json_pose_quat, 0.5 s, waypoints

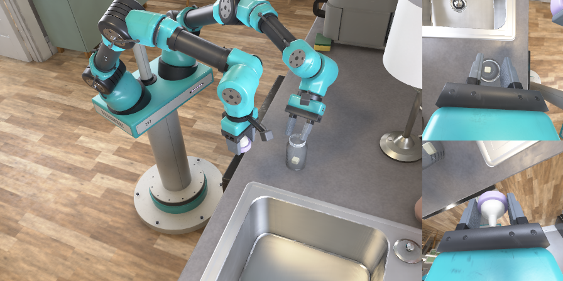R 723 -228 166, 0 0 -100, 5 -100 0, 52. L 809 -89 140, 12 -70 -71, -99 -17 0, 34. Camera 1237 -789 939, -53 47 -70, 73 68 -10
{"right": {"position": [0.723, -0.228, 0.166], "rotation": [0.001, 1.000, 0.023, 0.001], "gripper": 0.052}, "left": {"position": [0.809, -0.089, 0.140], "rotation": [0.247, 0.706, -0.596, 0.291], "gripper": 0.034}}

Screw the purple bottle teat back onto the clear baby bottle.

{"right": {"position": [0.723, -0.228, 0.167], "rotation": [0.003, 1.000, 0.026, -0.001], "gripper": 0.044}, "left": {"position": [0.782, -0.067, 0.146], "rotation": [0.309, 0.665, -0.589, 0.339], "gripper": 0.081}}
